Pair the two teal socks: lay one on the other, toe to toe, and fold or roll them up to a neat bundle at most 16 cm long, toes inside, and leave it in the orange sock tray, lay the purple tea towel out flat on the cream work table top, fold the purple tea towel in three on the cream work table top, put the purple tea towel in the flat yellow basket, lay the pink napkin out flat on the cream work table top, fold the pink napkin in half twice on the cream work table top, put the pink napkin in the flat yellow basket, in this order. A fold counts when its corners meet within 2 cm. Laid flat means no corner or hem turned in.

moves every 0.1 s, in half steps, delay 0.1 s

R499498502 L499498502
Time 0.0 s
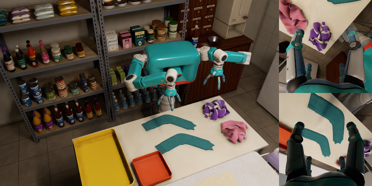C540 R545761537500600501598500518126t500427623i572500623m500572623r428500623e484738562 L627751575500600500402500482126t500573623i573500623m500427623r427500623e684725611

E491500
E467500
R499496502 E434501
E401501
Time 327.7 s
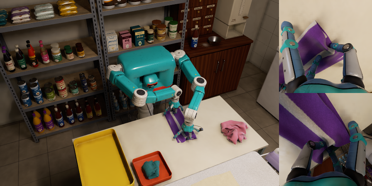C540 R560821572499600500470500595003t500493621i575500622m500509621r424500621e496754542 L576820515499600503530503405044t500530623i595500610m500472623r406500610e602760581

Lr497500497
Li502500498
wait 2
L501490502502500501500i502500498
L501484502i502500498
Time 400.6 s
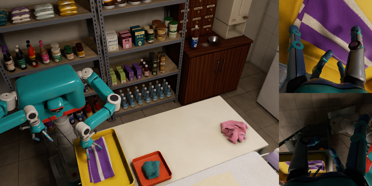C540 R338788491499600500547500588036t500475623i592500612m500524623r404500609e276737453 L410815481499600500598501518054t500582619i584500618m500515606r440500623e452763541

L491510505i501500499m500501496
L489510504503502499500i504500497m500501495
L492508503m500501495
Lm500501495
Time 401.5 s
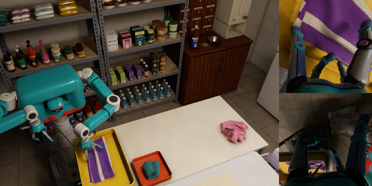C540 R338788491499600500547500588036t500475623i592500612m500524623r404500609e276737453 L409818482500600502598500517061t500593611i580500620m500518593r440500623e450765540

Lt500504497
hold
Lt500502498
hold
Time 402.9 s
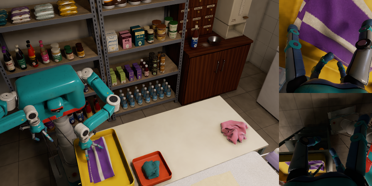C540 R338788491499600500547500588036t500475623i592500612m500524623r404500609e276737453 L409818482500600502598500517068t500596608i585500617m500514598r440500623e450765540

Li493500503
Lt500499500
Lt500499501i496500502
Lt500498501i494500502
hold
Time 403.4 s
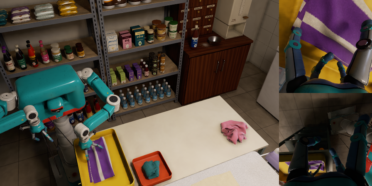C540 R338788491499600500547500588036t500475623i592500612m500524623r404500609e276737453 L409818482500600502598500517067t500595609i577500621m500514598r440500623e450765540

hold
Li496500501
Li495500501
hold
Lt500502499i496500500
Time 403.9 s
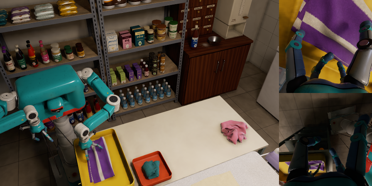C540 R338788491499600500547500588036t500475623i592500612m500524623r404500609e276737453 L409818482500600502598500517066t500594610i569500623m500514598r440500623e450765540

Li496500500
Lt500502499i495500500
Lt500502499i495500500
Li495500500
Li495500500
Lt500499500i495500500
hold
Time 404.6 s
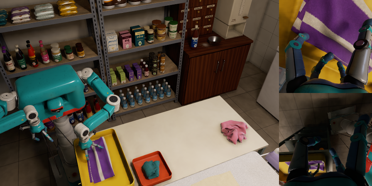C540 R338788491499600500547500588036t500475623i592500612m500524623r404500609e276737453 L409818482500600502598500517069t500597608i559500624m500514598r440500623e450765540

hold
L497500501t500501499
L497504501t500502499
L498506504
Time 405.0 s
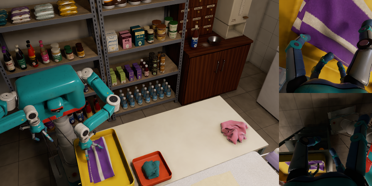C540 R338788491499600500547500588036t500475623i592500612m500524623r404500609e276737453 L408818482500600502598500517068t500596608i556500624m500514598r440500623e450765540

L498508504
L499508502t500498501
L499508502
L500506500t500499500
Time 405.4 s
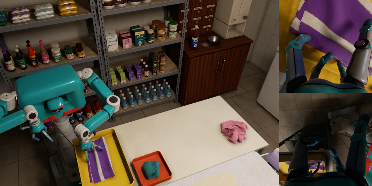C540 R338788491499600500547500588036t500475623i592500612m500524623r404500609e276737453 L408820482500600502598500517069t500597607i556500624m500514598r440500623e450766541

L500504500t500501499
L499500502
hold
hold
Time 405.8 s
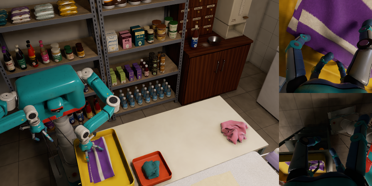C540 R338788491499600500547500588036t500475623i592500612m500524623r404500609e276737453 L408822482500600502599500517069t500597607i556500624m500514598r440500623e450767541

hold
L498498499
L498498499502500501500
hold
hold
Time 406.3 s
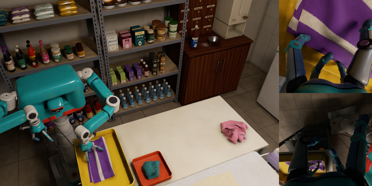C540 R338788491499600500547500588036t500475623i592500612m500524623r404500609e276737453 L408822482499600502598500517069t500597607i556500623m500514598r440500623e450767540

Li507500500
Li504500501
Li504500501
Li504500500
Li505500500
Li506500499
Li506500499
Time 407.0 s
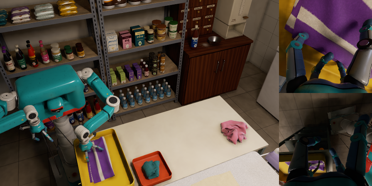C540 R338788491499600500547500588036t500475623i592500612m500524623r404500609e276737453 L408822482499600502598500517069t500597607i563500624m500514598r440500623e450767540

Li506500499
Li505500499
Li505500499
Li505500499
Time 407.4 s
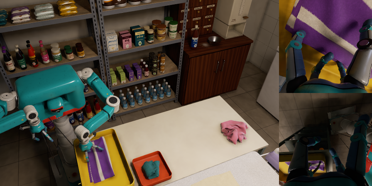C540 R338788491499600500547500588036t500475623i592500612m500524623r404500609e276737453 L408822482499600502598500517069t500597607i570500623m500514598r440500623e450767540

hold
hold
L499500502498500499500
hold
L499498502498500499500
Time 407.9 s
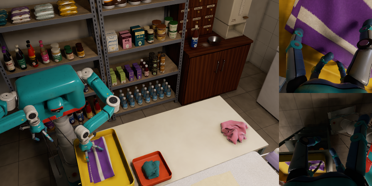C540 R338788491499600500547500588036t500475623i592500612m500524623r404500609e276737453 L408822482500600501598500517069t500597607i575500622m500514598r440500623e450767541

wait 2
Lr499500501
hold
Lr498500501
Lr497500501
Lr496500501
Lr496500500
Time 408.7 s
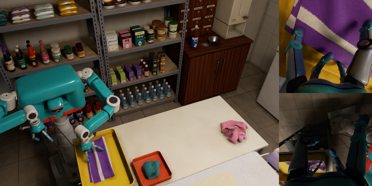C540 R338788491499600500547500588036t500475623i592500612m500524623r404500609e276737453 L408822482500600501598500517069t500597607i575500622m500514598r438500624e450767541

L500500500r494500499
Lr494500499
Lr494500499
Lr494500499
Lr494500499
Lr494500499
L500498500r494500498
L499492502
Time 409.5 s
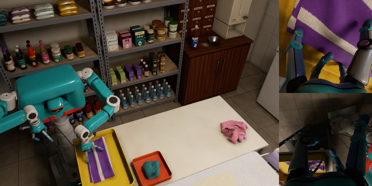C540 R338788491499600500547500588036t500475623i592500612m500524623r404500609e276737453 L408822482500600501598500517069t500597607i575500622m500514598r430500624e450767541

L499486502r497500499
L499478502
L499474502
L499476502
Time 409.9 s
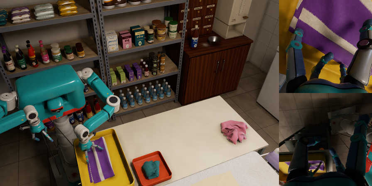C540 R338788491499600500547500588036t500475623i592500612m500524623r404500609e276737453 L408819482500600501598500517069t500597607i575500622m500514598r425500622e450766541

L499482502
L499488502
hold
hold
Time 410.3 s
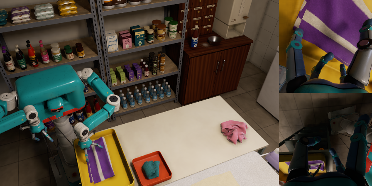C540 R338788491499600500547500588036t500475623i592500612m500524623r404500609e276737453 L408817482500600501598500517069t500597607i575500622m500514598r425500622e451765540

hold
Li512500493
Li515500491
Li515500491
Li513500490
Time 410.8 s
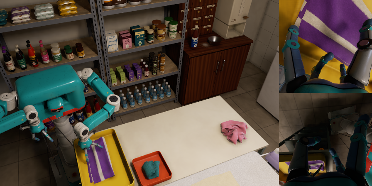C540 R338788491499600500547500588036t500475623i592500612m500524623r404500609e276737453 L408817482500600501598500517069t500597607i586500616m500514598r425500622e451765540

Li510500492
hold
hold
hold
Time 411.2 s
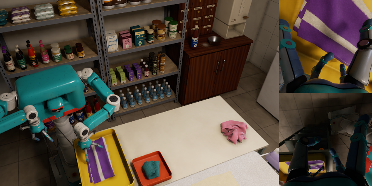C540 R338788491499600500547500588036t500475623i592500612m500524623r404500609e276737453 L408817482500600501598500517069t500597607i597500607m500514598r425500622e451765540

hold
L510492483497500501500
L522490462
L533488443496500500500
L541490431495500497500
L543492427495500497500
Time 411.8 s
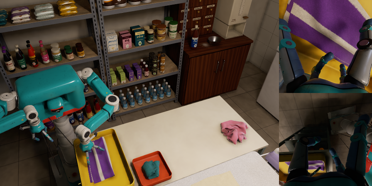C540 R338788491499600500547500588036t500475623i592500612m500524623r404500609e276737453 L412816474499600499598501517069t500597607i598500607m500514598r425500622e448763538

L540496428494500499500
L537506431
L534516436496500498500
L525518450
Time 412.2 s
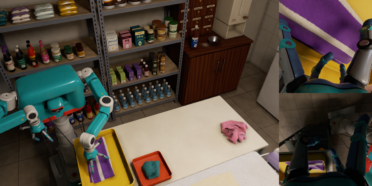C540 R338788491499600500547500588036t500475623i592500612m500524623r404500609e276737453 L422817456500600496598501517069t500597607i598500607m500514598r425500622e434760529

R499498502 L516516466
L508508484
L502500496
hold
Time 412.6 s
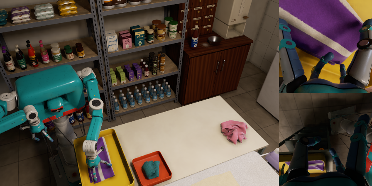C540 R338788491499600500547500588036t500475623i592500612m500524623r404500609e276737453 L425820450500600495599501517069t500597607i598500607m500514598r425500622e424760525

hold
L500502500
L500506500
L498510499
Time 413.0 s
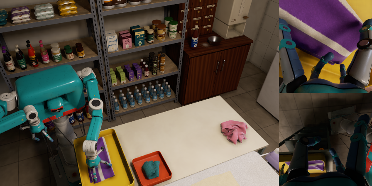C540 R338788491499600500547500588036t500475623i592500612m500524623r404500609e276737453 L425820450500600495598500517069t500597607i598500607m500514598r425500622e424760525

L498510499
L496510500
L498506499
hold
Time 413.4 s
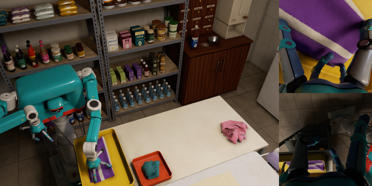C540 R338788491499600500547500588036t500475623i592500612m500524623r404500609e276737453 L425823449500600495598500517069t500597607i598500607m500514598r425500622e421761524

L497498501
hold
hold
hold
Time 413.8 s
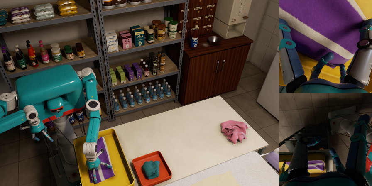C540 R338788491499600500547500588036t500475623i592500612m500524623r404500609e276737453 L425824449501600495598500517069t500597607i598500607m500514598r425500622e420761524

hold
hold
L498500504
hold
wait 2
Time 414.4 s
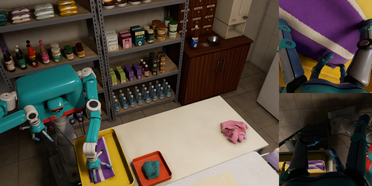C540 R338788491499600500547500588036t500475623i592500612m500524623r404500609e276737453 L425824449501600495598500517069t500597607i598500607m500514598r425500622e420761524

L497498501
L495498502
L488496501
L488496501
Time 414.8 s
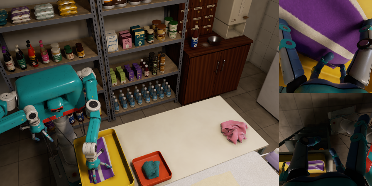C540 R338788491499600500547500588036t500475623i592500612m500524623r404500609e276737453 L424824449501600494598500517069t500597607i598500607m500514598r424500622e420761524

L488496501
L491496500
L489496499
L487496500
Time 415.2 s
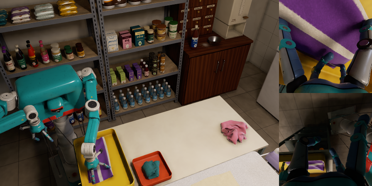C540 R338788491499600500547500588036t500475623i592500612m500524623r404500609e276737453 L422824449501600495598500517069t500597607i598500607m500514598r424500622e418761524

L488498501
L495498502
hold
hold
